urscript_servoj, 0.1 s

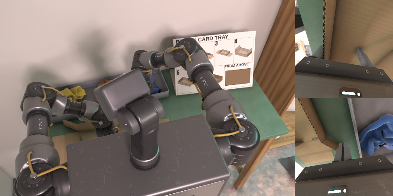R joints 88 4 -126 67 -56 12 -109, 587 -118 76, 0 0 -100, 100 -8 0, 3. L joints 79 8 -124 106 -52 -20 90, 378 65 16, -1 -10 -99, 100 -4 0, 85. Torso joints 875. Base. Camera -244 54 1203, 59 -14 -79, -25 -97 -2
servoj([1.5419, 0.0762, -2.1986, 1.1699, -0.9747, 0.2104, -1.8984]) # right
rq_move(247) # right
servoj([1.3767, 0.1459, -2.1613, 1.8427, -0.9021, -0.3411, 1.5777]) # left
rq_move(58) # left
set_torso([0.875])
set_base([0.000, 0.000, 0.0000])

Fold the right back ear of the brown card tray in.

servoj([1.5011, 0.0683, -2.2147, 1.1314, -0.9460, 0.1977, -1.9159]) # right
rq_move(239) # right
servoj([1.3572, 0.1506, -2.1642, 1.7917, -0.8868, -0.2878, 1.5403]) # left
rq_move(60) # left
set_torso([0.874])
set_base([0.000, 0.000, -0.0004])
